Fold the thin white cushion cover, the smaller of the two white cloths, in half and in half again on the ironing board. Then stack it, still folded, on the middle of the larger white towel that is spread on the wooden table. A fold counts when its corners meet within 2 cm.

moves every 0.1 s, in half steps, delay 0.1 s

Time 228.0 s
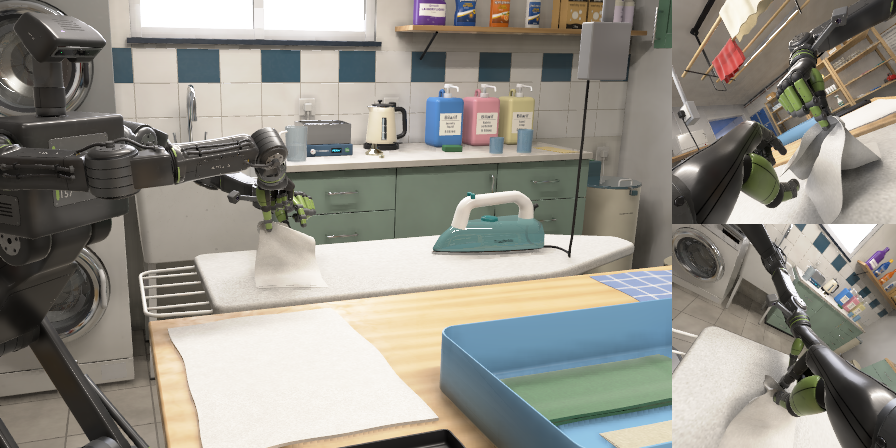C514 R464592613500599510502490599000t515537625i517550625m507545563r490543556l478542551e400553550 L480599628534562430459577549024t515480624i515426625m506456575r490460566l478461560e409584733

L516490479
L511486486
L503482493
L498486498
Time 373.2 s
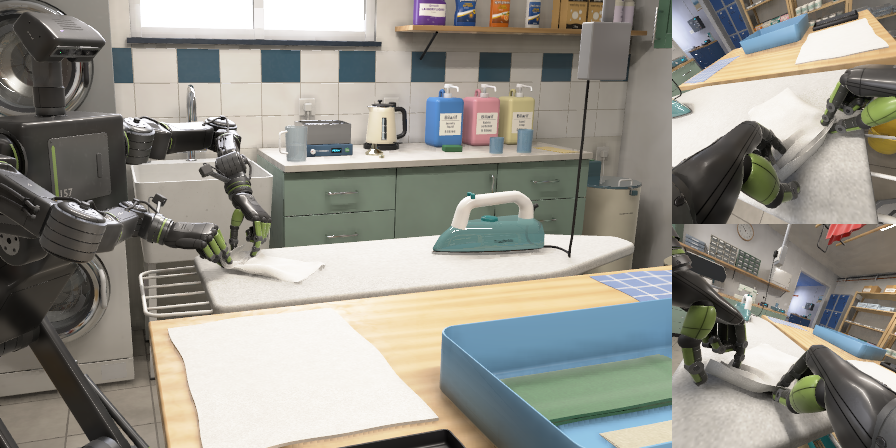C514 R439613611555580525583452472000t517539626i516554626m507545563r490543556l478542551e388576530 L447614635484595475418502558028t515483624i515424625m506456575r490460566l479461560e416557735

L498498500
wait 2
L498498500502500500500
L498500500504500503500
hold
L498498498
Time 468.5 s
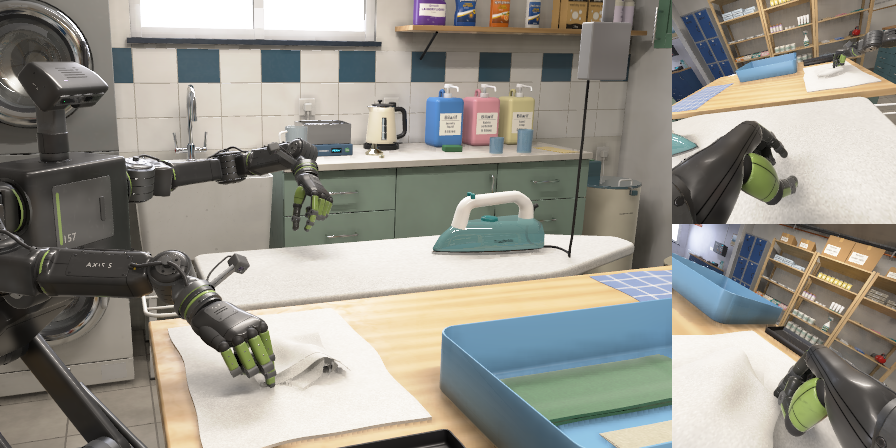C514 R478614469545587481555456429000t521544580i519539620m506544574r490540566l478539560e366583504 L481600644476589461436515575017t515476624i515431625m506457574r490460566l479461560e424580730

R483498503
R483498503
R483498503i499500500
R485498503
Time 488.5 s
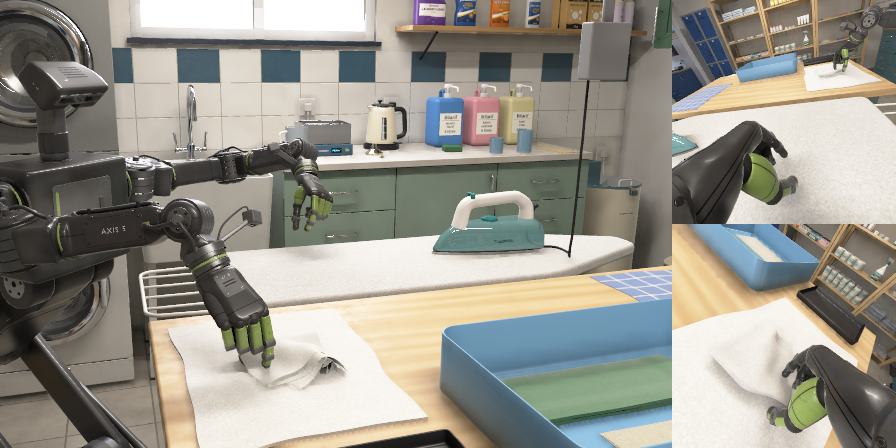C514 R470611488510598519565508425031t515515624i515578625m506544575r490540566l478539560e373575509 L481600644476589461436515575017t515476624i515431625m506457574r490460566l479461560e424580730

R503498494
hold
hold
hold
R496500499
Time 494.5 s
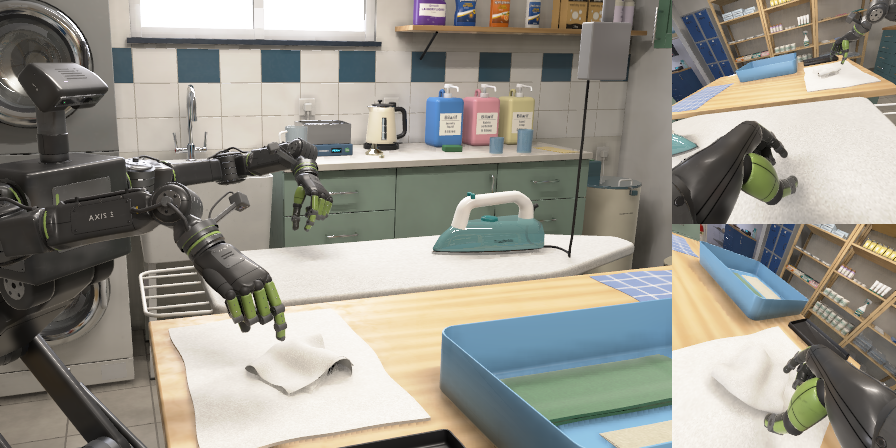C514 R473600485526597502572483432043t515507625i515586626m506544575r490540566l478539560e367572505 L481600644476589461436515575017t515476624i515431625m506457574r490460566l479461560e424580730

R481500503482486476500t500510500
R483504503482488476500t500510500i500490500
R485508503484488479500t500502500
R487506504487490483500t500502500
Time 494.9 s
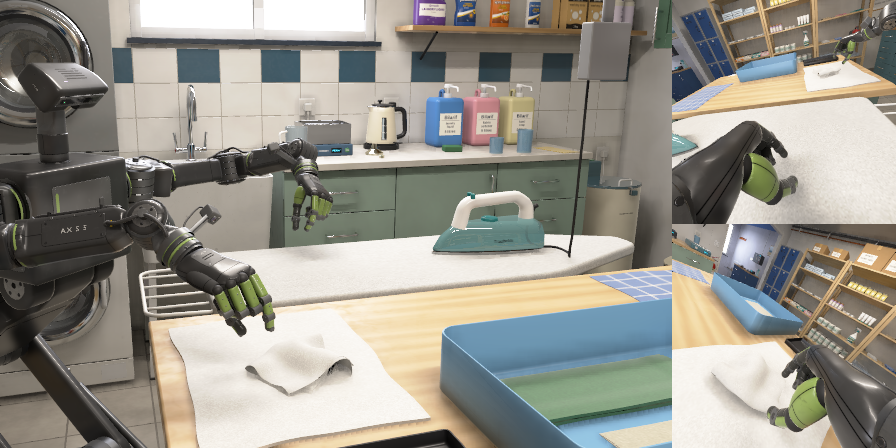C514 R470600485542590492573461444029t515516625i515577626m506544574r490540566l479539560e356577498 L481600644476589461436515575017t515476624i515431625m506457574r490460566l479461560e424580730

R491502502494494491500t500499500i500498500
Rt500505499i500493499m500500499r500500499l500500499
Rt500502500i499500500m500500501r501500500l500499500
Rm500500501r500500501
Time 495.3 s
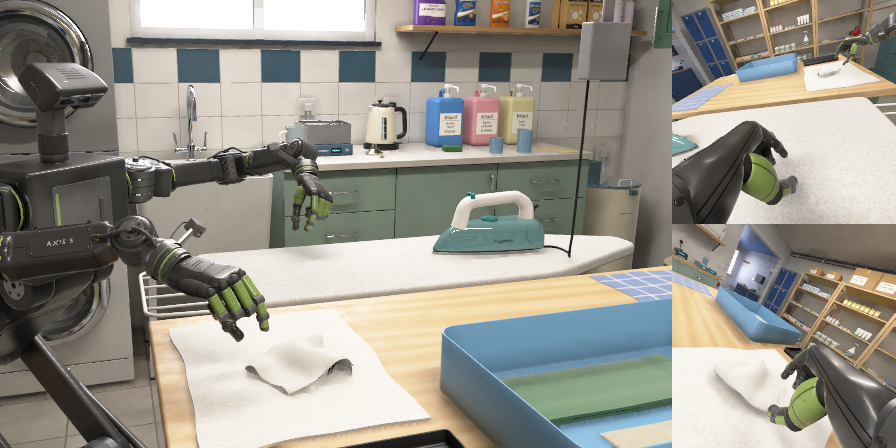C514 R469601486550586489572452450026t515518625i515573626m506544574r490540566l479539560e351580496 L481600644476589461436515575017t515476624i515431625m506457574r490460566l479461560e424580730

Rm500500501r500500501
R498498500i500501500
hold
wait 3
R503506494506500509500t500504499i500496499r500500499
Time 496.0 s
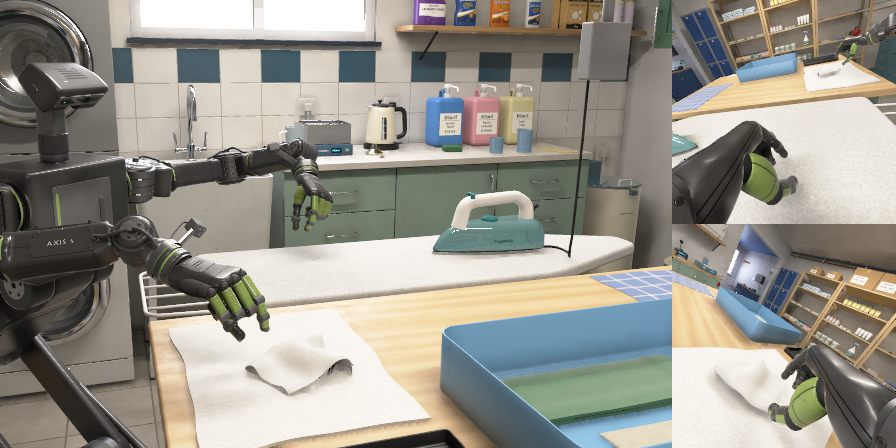C514 R469601486550586489572452450025t515519625i515574626m506544574r490540566l479539560e351580496 L481600644476589461436515575017t515476624i515431625m506457574r490460566l479461560e424580730

R510512492513500519500t500510498i501491498m500500498r500500498l500501498
R512514490516500523500t500504499i500496499m500500499r500500499l500501500
R510514492516500523500t501508499i501492499m500500498r500500498l500501498
R505514493511500516500t500499501i500501501m500500501r500500501l500500501
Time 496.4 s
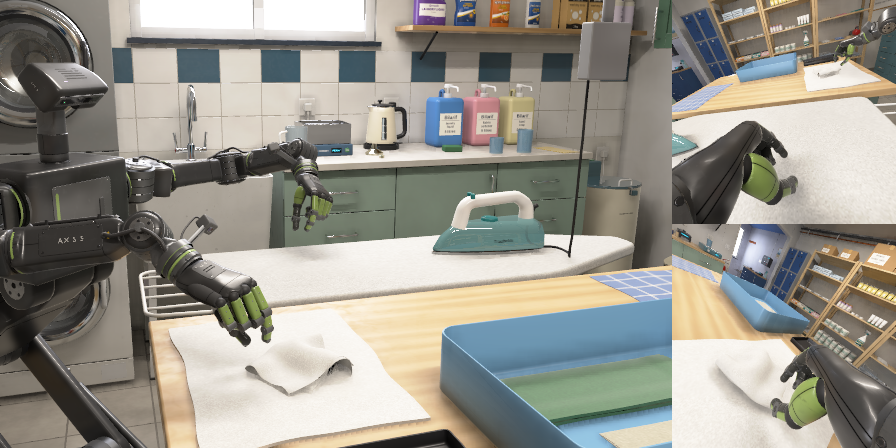C514 R471604484537593498578467446015t515526623i516568624m506543573r490540565l478539559e356577498 L481600644476589461436515575017t515476624i515431625m506457574r490460566l479461560e424580730

R503514496506500509500t500505500i500495500m500500499r500500499l501500499e520494510
R498518498t499495501i499505501m500500502r500500502l501500501e507498503
R498516498502500500500r500500501
R496514497
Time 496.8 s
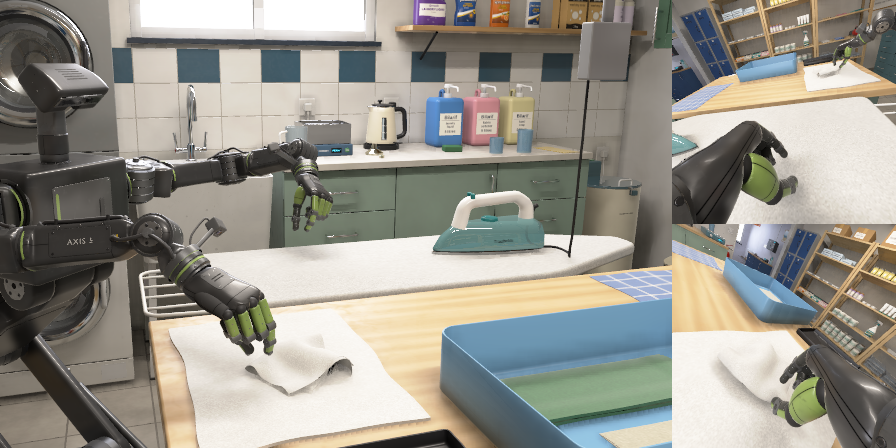C514 R472608484531595502580475445014t515527624i515567625m506543573r490540565l479539559e361576501 L481600644476589461436515575017t515476624i515431625m506457574r490460566l479461560e424581730

R498510500
R498506500
hold
hold
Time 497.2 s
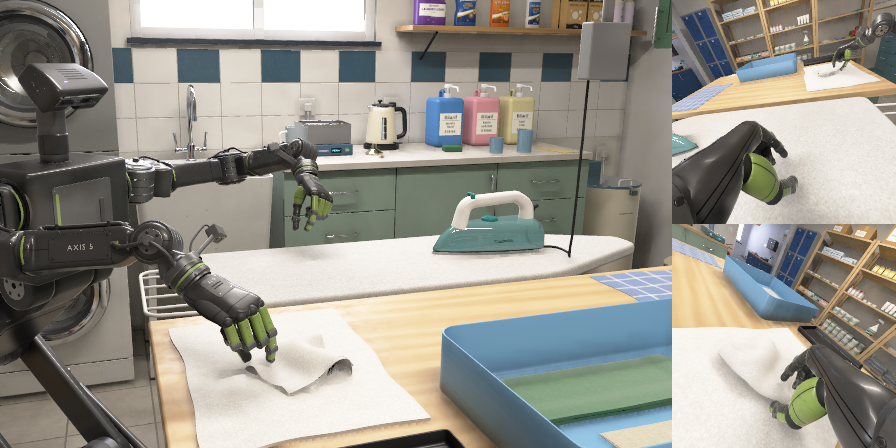C514 R472610484531595503580475445019t514523624i515570625m506543575r490540566l479540559e361577501 L481600644476589461436515575017t515476624i515431625m506457574r490460566l479461560e424580730

hold
Rt501504500i500498500
R498500500t501509499i501493499m500500498r500500499l500500499
R498502500502500502500t500503500i500498500m500500499r500501500l500499500
R498502500505500507500t501510498i501490498m500500498r500500499l500500499
R500500498508500512500t500499501i500500501m500500501r500500501l500500501
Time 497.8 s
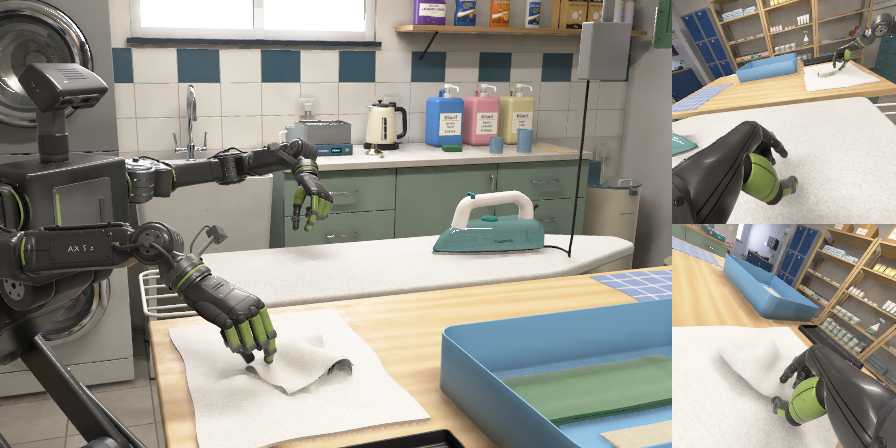C514 R472611484530595503580477444011t515529624i516567625m506543573r490540566l479539559e361577501 L481600644476589461436515575017t515476624i515431625m506457574r490460566l479461560e424580730

R503500496511500516500t500505499i500495499m499500500r500500499l500501500
R503502496511500516500t499496501i499503501m500500502r500500501l500500501
R502502498511500514500m500500501
R500500500506500509500
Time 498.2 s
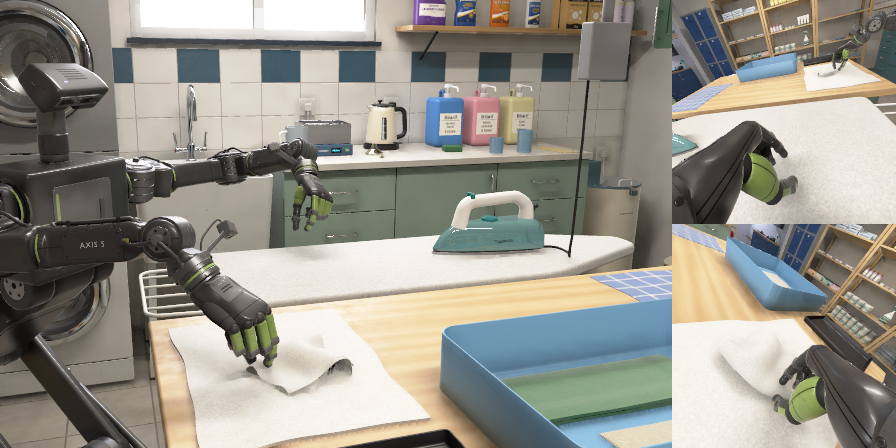C514 R472612483519598511582491443008t515531624i515564625m506543574r490540566l479540559e367576504 L481600644476589461436515575017t515476624i515431625m506457574r490460566l479461560e424580730

hold
hold
Rt500501500i500499500
Rt501506499i501494499m500500499r500500499l500500499
R496498499t501512497i501489497m500500497r500500497l500500497
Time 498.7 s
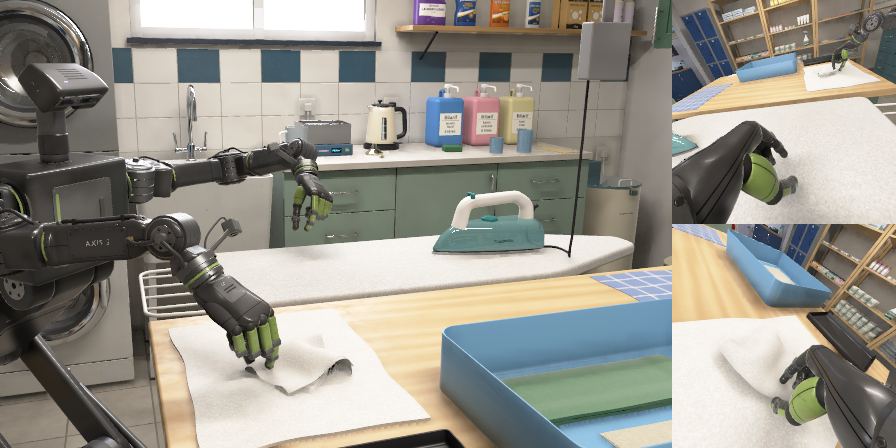C514 R473612484516598513582494443011t515529624i515565625m506543574r490540566l479539560e370575506 L481600644476589461436515575017t515476624i515431625m506457574r490460566l479461560e424580730

Rt500503499i500497499m500501500r499500500l501500500
Rt501509497i501492497m500500499r500500499l501500499
Rt501515495i502486495m500500497r500500497l500501498
Rt502519493i503482493m500500497r500500497l501500497
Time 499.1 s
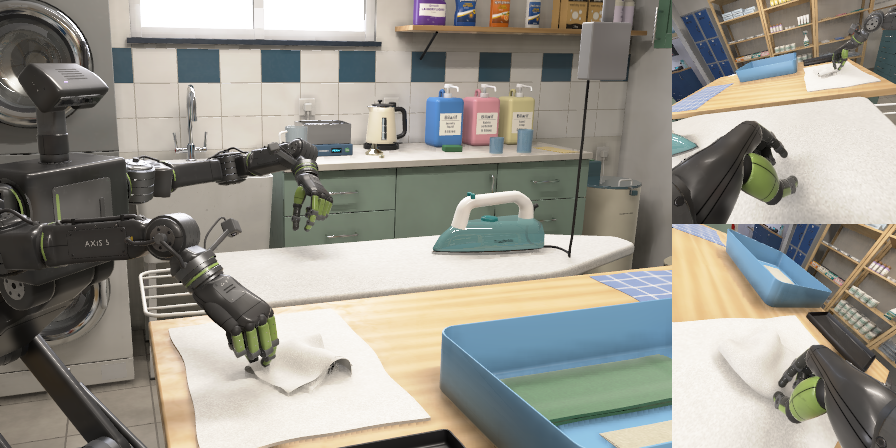C514 R472612484516598513582494443000t516538622i516556623m506544573r490540565l479539558e370576506 L481600644476589461436515575017t515476624i515431625m506457574r490460566l479461560e424580730

Rm500500497r500500497l501500498
Rt502515494i503486494m500500497r500500497l501501498
Rm500500497l500500498
Ri502485494m500500497r500500497l500500498
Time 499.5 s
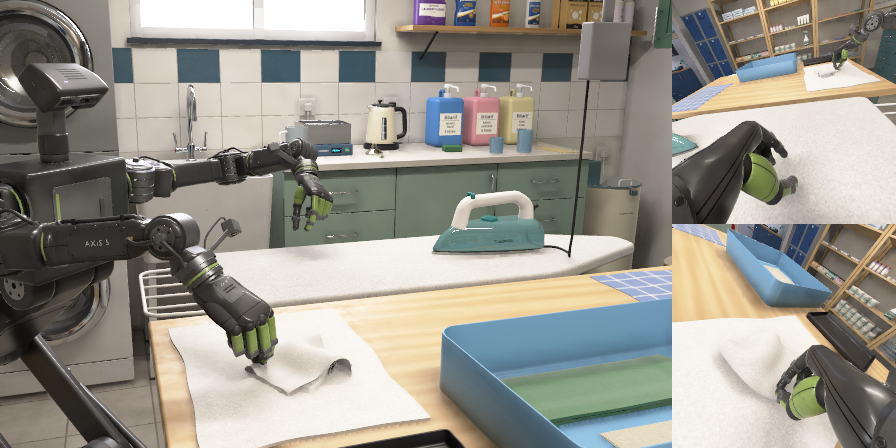C514 R472612484516598513582494443000t516543621i520552622m507544568r490540561l479540555e370576506 L481600644476589461436515575017t515476624i515431625m506457574r490460566l479461560e424580730

Rt501515494i498485493m500500497r500501497l500500498
Rt501516493m500500497l500501498
Ri497485492m500500497l500501498
Ri501483492m500501498r500501499
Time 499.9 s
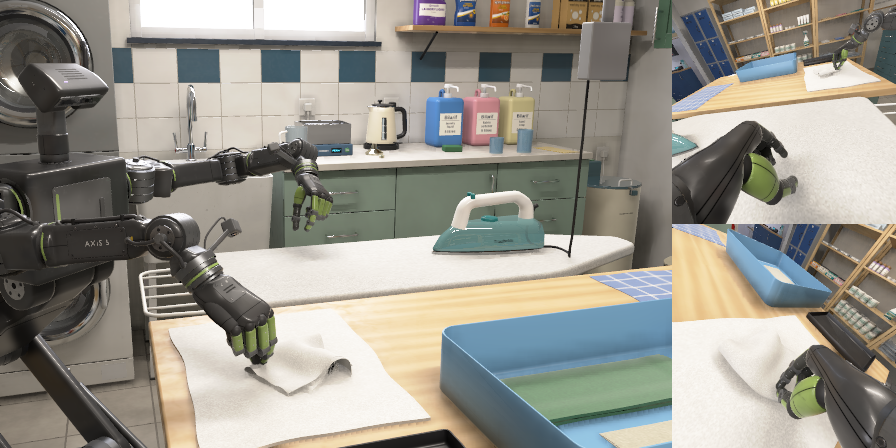C514 R472612484516598513582494443000t513544621i518552623m507544565r490541558l479541552e370576506 L481600644476589461436515575017t515476624i515431625m506457574r490460566l479461560e424580730

Ri502483492l500501499
Rt504516493m500501499r499501499
Rr499501499
Rt505517493i502483491
Rr500501499
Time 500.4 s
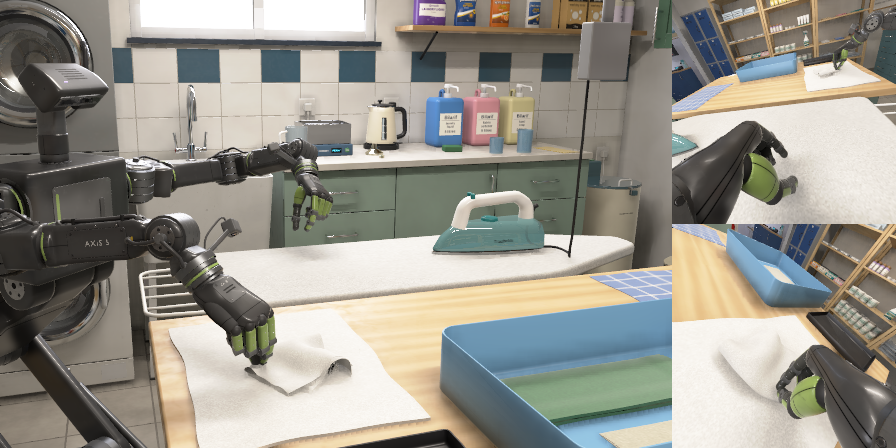C514 R472612484516598513582494443000t512544622i518551623m507545563r490542556l478542551e370576506 L481600644476589461436515575017t515476624i515431625m506457574r490460566l479461560e424580730

hold
R496496499i503482491
R496490499
R496480499
R498476502t505511496i502488495m500500502r500499502l500499501
R498476500t504497500i500502500m500499507r500498506l501498505
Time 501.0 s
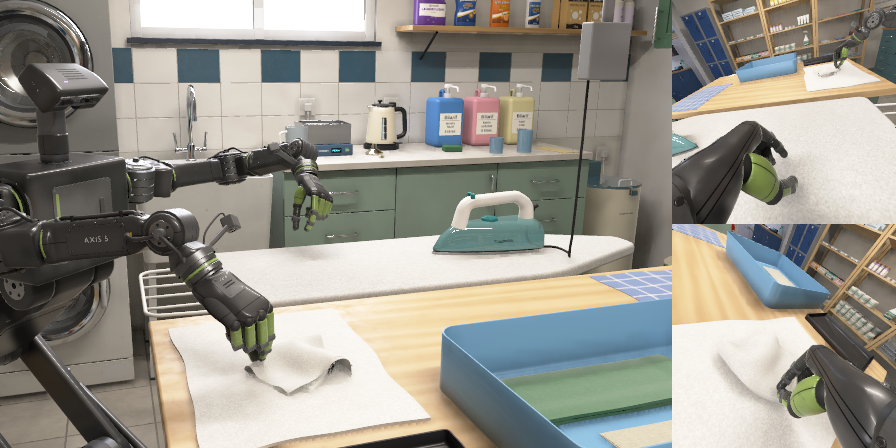C514 R472609483516598513582494443000t512544622i517551623m507545563r490543556l478542551e370575506 L481600644476589461436515575017t515476624i515431625m506457574r490460566l479461560e424580730

R498482500t503486502i498512502m500500507
R498486500t502488502m500499509l501498507
R498490502t501483502i498516502r500500502l500499504
R496492501t500493501i499507500r500500502l500500503
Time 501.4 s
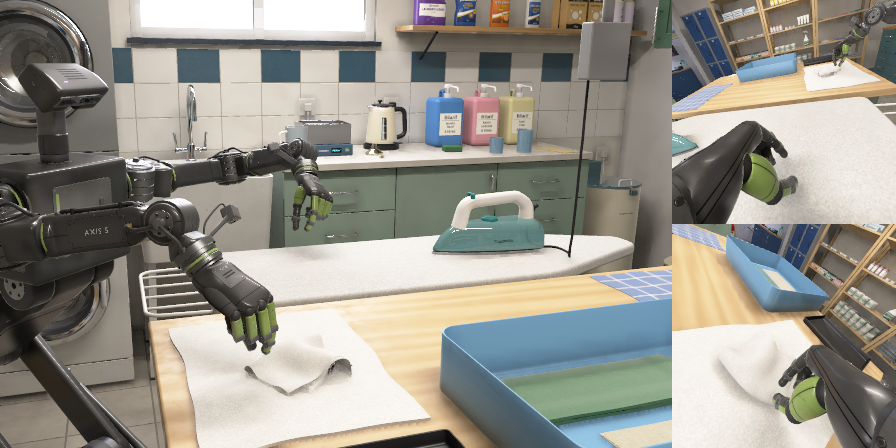C514 R472606484516598513582494443006t515532624i515562625m507544572r490541562l479539557e370573507 L481600644476589461436515575017t515476624i515431625m506457574r490460566l479461560e424580730

Rt501492500i500508500r500500502
Rt500496500r500500502
Rr500500502
hold
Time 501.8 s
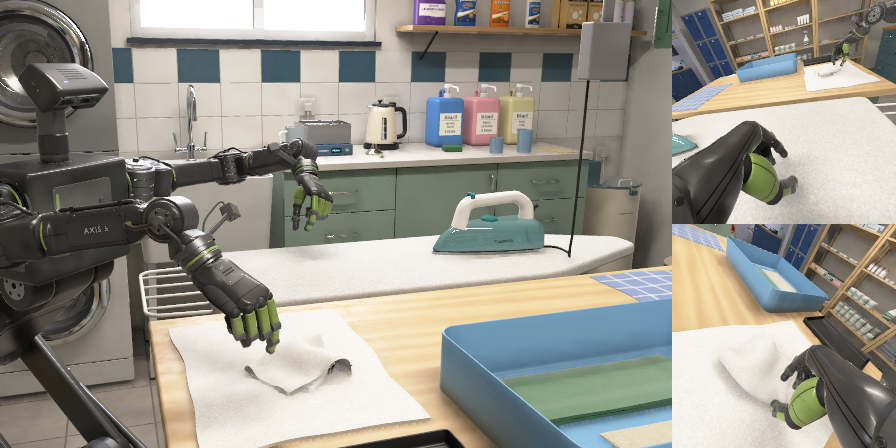C514 R472606484516598513582494443019t515523624i515571625m507543574r490541565l478539559e370573507 L481600644476589461436515575017t515476624i515431625m506457574r490460566l479461560e424580730

hold
Rr500500501
R496500501500498498500t500501500i500499500
R490508498496488491500t500506499i500495499r500499500
R485516495491478484500t500501500i500499500
R487520495489482484500t500505499i500495499r500500499
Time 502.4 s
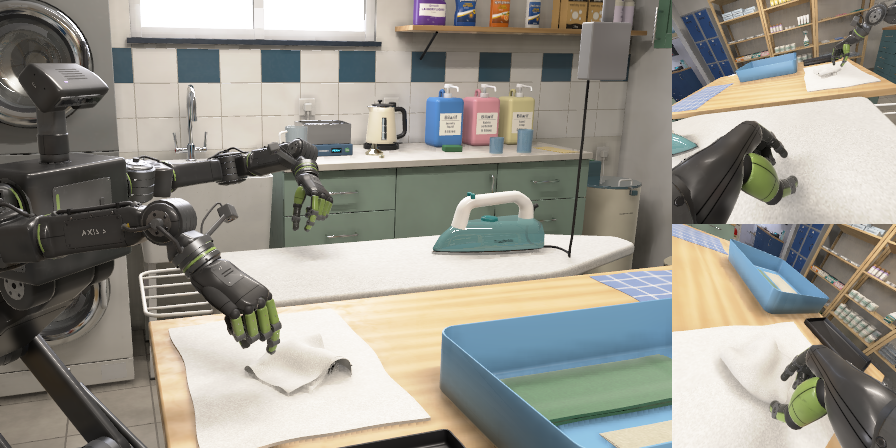C514 R472606484518598512584491446018t515524624i515570625m507543574r490540566l479539559e368574505 L481600644476589461436515575017t515476624i515431625m506457574r490460566l479461560e424580730

R494520499492492486500t500498500i500501500r500500501
R498516502t500503500i500496500r500501500
R500508500t500498501i500502501r500500501
R498502500t500498501
